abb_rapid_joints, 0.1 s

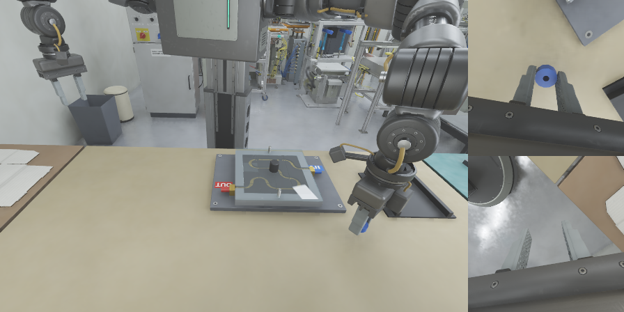R joints 115 51 -125 130 -69 3 -86, 405 -340 994, 0 0 -100, 94 -33 0, 45. L joints 91 49 -112 70 -69 8 -13, 562 495 895, 0 0 -100, -82 58 0, 29. Torso joints 781. Base. Camera 924 325 1265, -79 -22 -57, -28 96 2
T_ROB_R: MoveAbsJ [115.5,51.0,-124.8,130.1,-69.0,3.0,-85.7], vmax, fine, tool0;
T_ROB_R: g_MoveTo 45.1;
T_ROB_L: MoveAbsJ [90.6,49.1,-112.5,69.6,-69.3,7.9,-13.3], vmax, fine, tool0;
T_ROB_L: g_MoveTo 28.9;
Set_torso [781.0];
Set_base [0.0,0.0,0.0];

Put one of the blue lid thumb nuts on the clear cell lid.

T_ROB_R: MoveAbsJ [114.9,51.0,-125.0,130.0,-68.7,2.4,-86.0], vmax, fine, tool0;
T_ROB_L: MoveAbsJ [94.1,49.9,-111.9,73.5,-72.6,7.8,4.0], vmax, fine, tool0;
T_ROB_L: g_MoveTo 16.4;
Set_torso [784.8];
Set_base [0.1,0.0,0.0];
